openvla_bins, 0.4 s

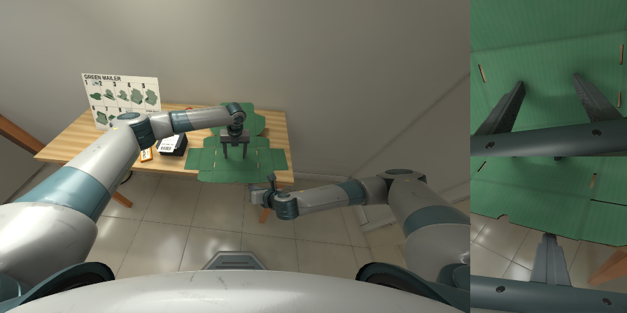R 74 145 744, -34 -5 94, 94 -2 34, 0. L -1 -3 804, 0 61 79, 100 0 0, 80. Base. Head 0 52. Camera 1468, 0 -61 -79

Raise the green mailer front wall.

128 120 125 128 128 128 0 128 128 128 128 128 128 159 128 128 128 128 128
